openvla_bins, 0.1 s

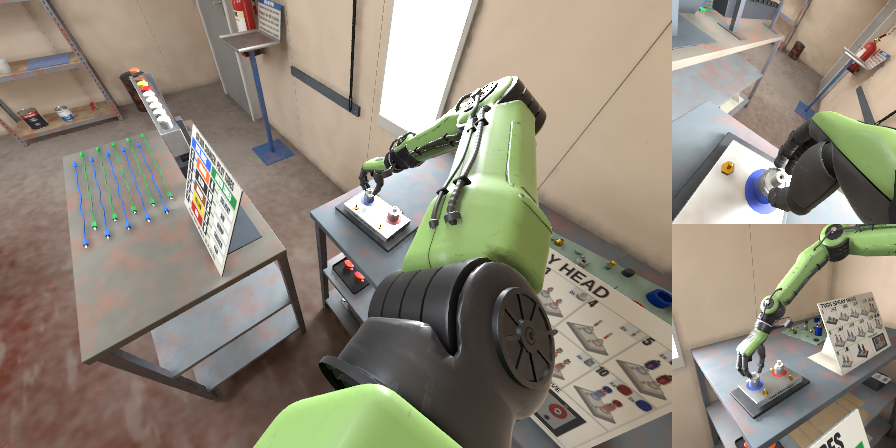R 115 -116 865, -2 65 76, -62 -60 50, 24, tips 15 27 124, 24 66 125, 6 67 125, -10 40 65. Base. Head -52 50. Camera 1515, 0 -64 -77

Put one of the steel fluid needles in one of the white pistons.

128 128 127 128 128 128 64 128 128 128 128 128 128 128 128 128 128 128 128 128 128 128 128 128
